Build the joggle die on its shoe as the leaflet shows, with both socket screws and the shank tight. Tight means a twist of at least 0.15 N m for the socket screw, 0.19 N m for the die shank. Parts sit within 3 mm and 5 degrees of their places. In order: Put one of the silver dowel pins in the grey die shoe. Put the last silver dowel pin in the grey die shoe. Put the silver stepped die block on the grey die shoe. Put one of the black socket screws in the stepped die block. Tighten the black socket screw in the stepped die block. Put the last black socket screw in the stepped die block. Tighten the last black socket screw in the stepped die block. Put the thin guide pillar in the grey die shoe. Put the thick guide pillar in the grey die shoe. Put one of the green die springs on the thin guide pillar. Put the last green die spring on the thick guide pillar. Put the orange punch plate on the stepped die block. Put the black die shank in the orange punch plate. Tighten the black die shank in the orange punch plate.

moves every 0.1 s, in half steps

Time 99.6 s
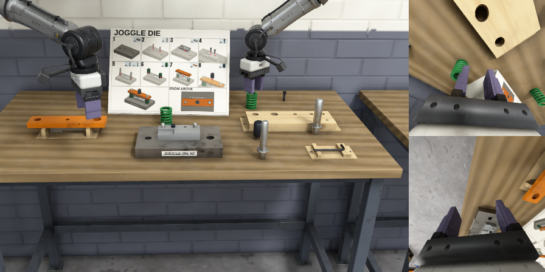C526 R424616525499600501452499588070e358539560 L545635622500600500430500429031e599530604

L580500577500422500500e511458534
L585500577500422500500e508462534
L583500575500424500500e503466530
L577500577500424500500e497476530
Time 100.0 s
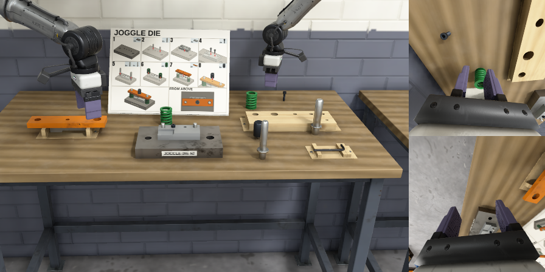C526 R424616525499600501452499588070e358539560 L562635638500600500479500402031e600522611

L571508572500428500500e491488524
L561518559500438500500
L541526535500460500500
L516528515502482499500
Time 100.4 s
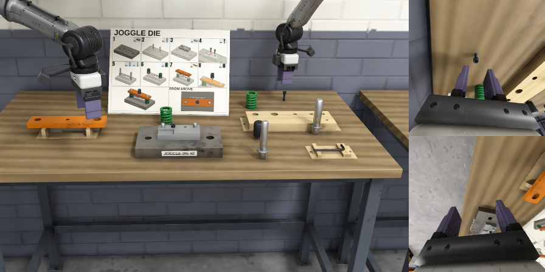C526 R424616525499600501452499588070e358539560 L575639650499600500522500402031e597522616

L503518500
L502506499500498500500
L501500502
hold
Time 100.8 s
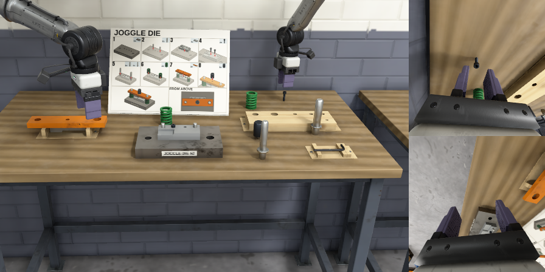C526 R425616525499600501452499588070e358539560 L576641651500600500524500403031e596524616

hold
hold
hold
L501518502
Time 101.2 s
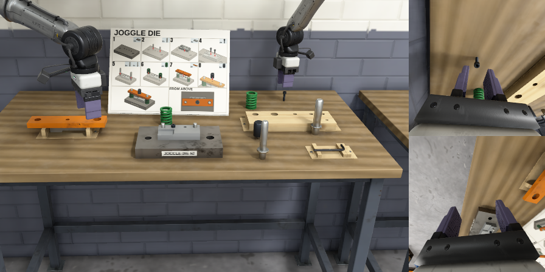C526 R424616525499600501452499588070e358539560 L575641651499600500524500403031e596524616

L502534503
L501538502
L502532499
L502518499
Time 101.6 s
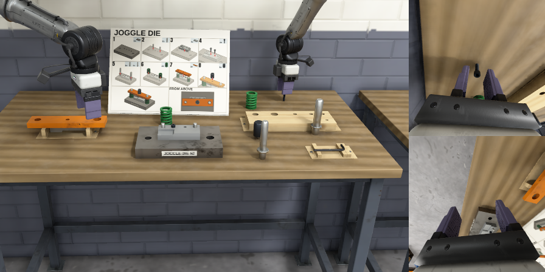C526 R424616525499600501452499588070e358539560 L576649651499600500524500403031e591530616

L502506499
L503500500
L500500500500500500468
hold
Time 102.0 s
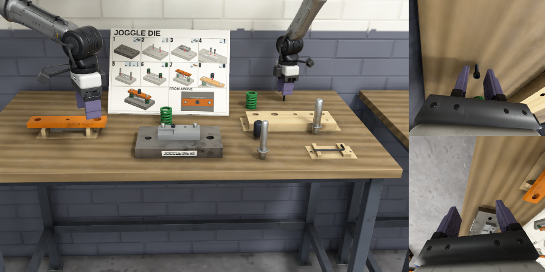C526 R424616525499600501452499588070e358539560 L576649651499600500524500403031e591530616

L500500500
hold
hold
hold
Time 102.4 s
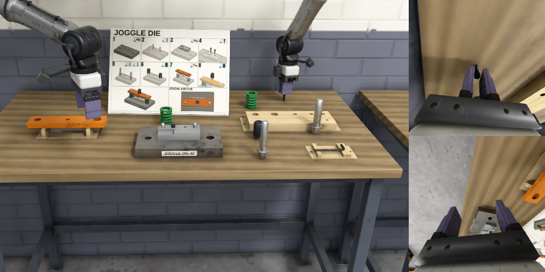C526 R424616525499600501452499588070e358539560 L576649651499600500524500403013e591530616

hold
hold
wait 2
L495474496500494500500
L486448488500482500500
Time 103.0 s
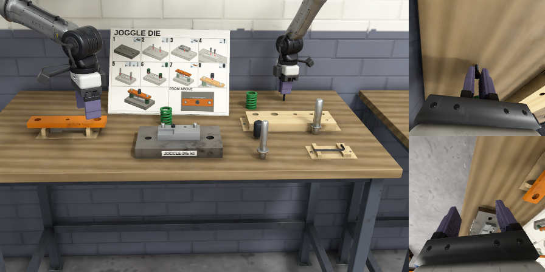C526 R424616525499600501452499588070e358539560 L575647650499600500526500403012e592529616

L468440467500456500500
L444450445500430500500
L430468433500416500500
L429482431500412500500e503496498
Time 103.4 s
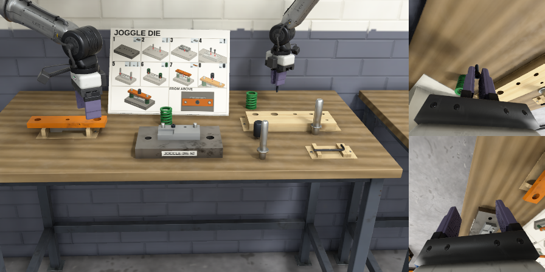C526 R424616525499600501452499588070e358539560 L565636641500600500565500424012e598520616

L429490428500410500500e496508498
L428494427498412501500e490512503
L426490428498412501500
L426488431500412500500
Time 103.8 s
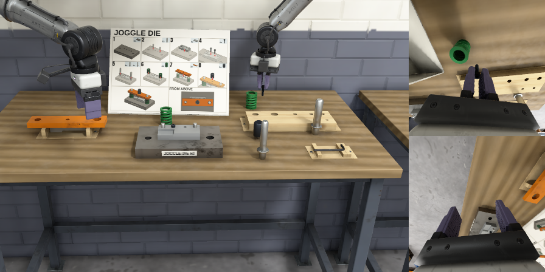C526 R424616525499600501452499588070e358539560 L550634625500600500598500480012e597522617

L429492431500412500500
L431496431500412500500
L434496432500414500500e462528519
L434494432499414498500e456530518
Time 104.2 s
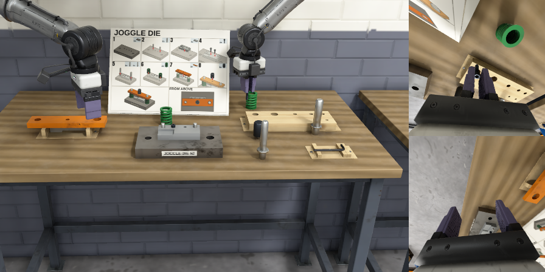C526 R424617525499600501452499588070e358539560 L535633611500600500590500544012e590527621

L431490431499414498500e447530522
L430488433500412500500e438530527
L430492433498412501500e427534529
L430494433498414501500e416536528
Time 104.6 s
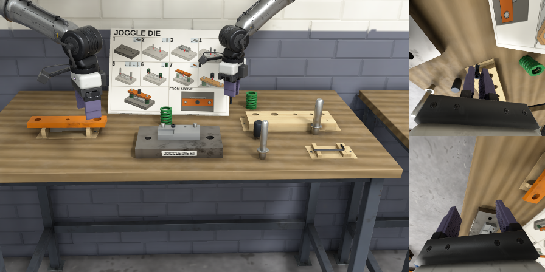C526 R424617525499600501452499588070e358539560 L520631596500600500544500590012e576533626

L430494430500414500500e405534526
L431490427500412500500e394534522
L428488427500412500500e384532519
L428488427499414498500e372530513
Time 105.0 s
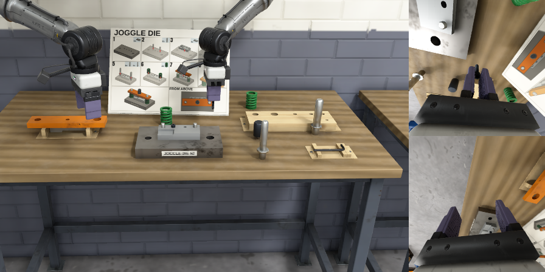C526 R424617525499600501452499588070e358539560 L505629581500600500480499598012e554541631

L429492428499414498500e365524506
L433496433500414500500
L435500436500418500500e335498493
L442506446500430500500e322482488
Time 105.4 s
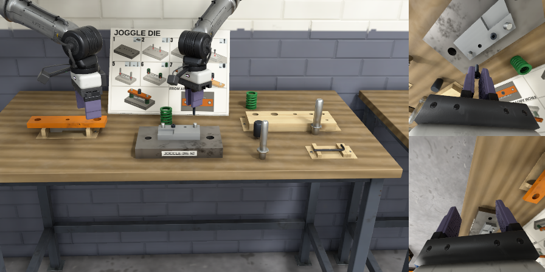C526 R425616525499600501452499588070e358539560 L491628566500600500426499567012e523544631

L463516467499458498500e364480484
L488522487499484498500e424488485
L500516497e470494493
Le492498496
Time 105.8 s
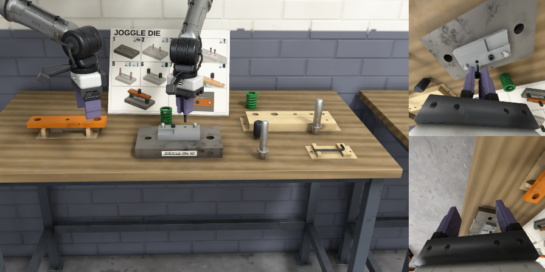C526 R424616525499600501452499588070e358539560 L486632562500600500414500551012e503541628

hold
hold
hold
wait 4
L500502500
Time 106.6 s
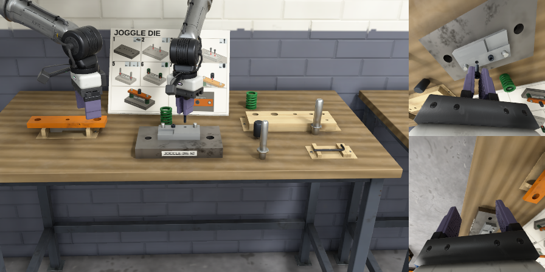C526 R424616525499600501452499588070e358539560 L486632562500600500414500552012e503541628

L502506499e488500497
L502510499e481498494
L500510500e480496493
L500510500e485498494
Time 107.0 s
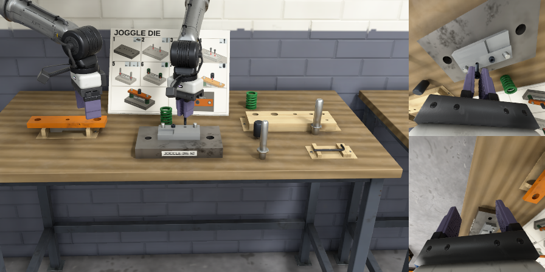C526 R424616525499600501452499588070e358539560 L486634562500600500414500552012e500540627

L500510500
L500512500
L500512500
L500512500
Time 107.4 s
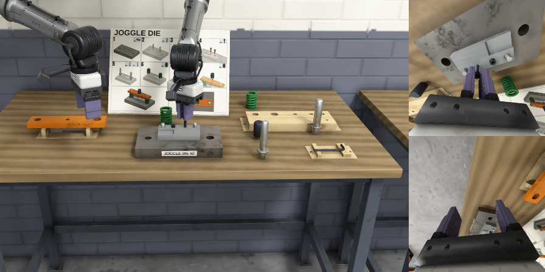C526 R424616525499600501452499588070e358539560 L486636562500600500414500552012e499541626

L502510499
L500512500
L500512500
L500510500
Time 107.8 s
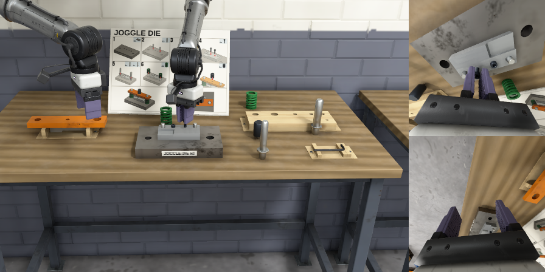C526 R424616525499600501452499588070e358539560 L486639562500600500414500552012e500542625

L500510500
L500510500
L500510500
L500510500
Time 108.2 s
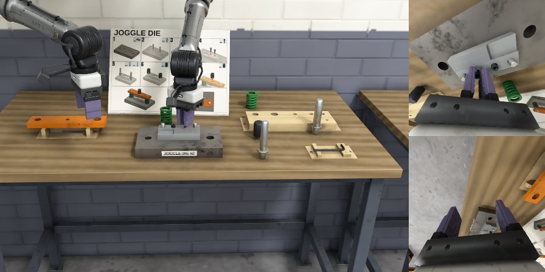C526 R424616525499600501452499588070e358539560 L486641562500600500414500552012e500543624

L500510500
L502508499
L502506499
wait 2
L500506497500544500500e546522498
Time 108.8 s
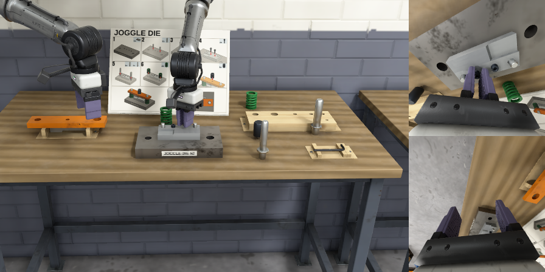C526 R424617525499600501452499588070e358539560 L486642562500600500416500554012e500543623

L500506497500588500500e585536497
L500506497500606500500e597540490
L500506497500608500500e596538481
L500506497498608501500e592536473
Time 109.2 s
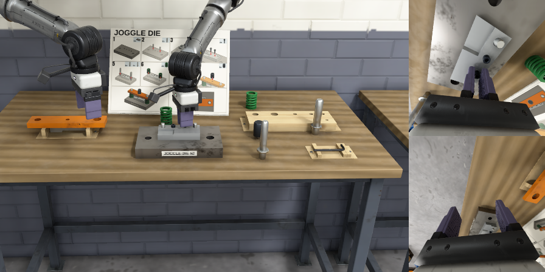C526 R425616525499600501452499588070e358539560 L486642562500600500477500597012e518551622

L500506497498608501500e588534467
L500506497500610500500e580534460
L499506498500610500500e575530454
L499504498500608500500e572528449
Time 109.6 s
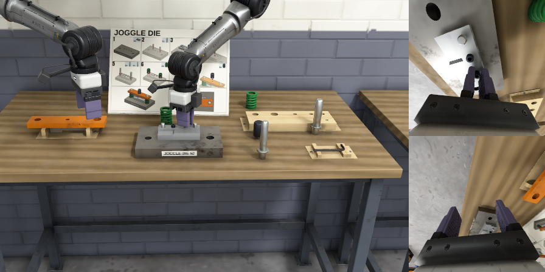C526 R425616525499600501452499588070e358539560 L486642562500600500554500584012e535557614

L499504498500608500500e567524445
L500504497500610500500e560522443
L500504497500610500500e555520439
L499504498498608501500e551518437
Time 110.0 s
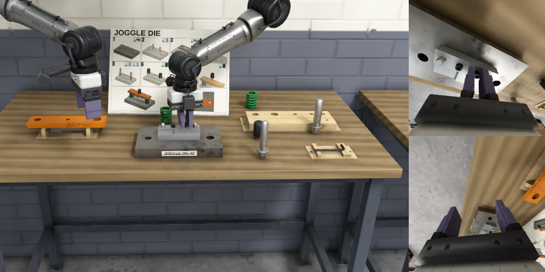C526 R424617525499600501452499588070e358539560 L486642562500600500598500521012e548562603

L499504498500608500500e544516435
L499502498500610500500e540514433
L499502498500610500500e536512431
L500502497500608500500e530510430
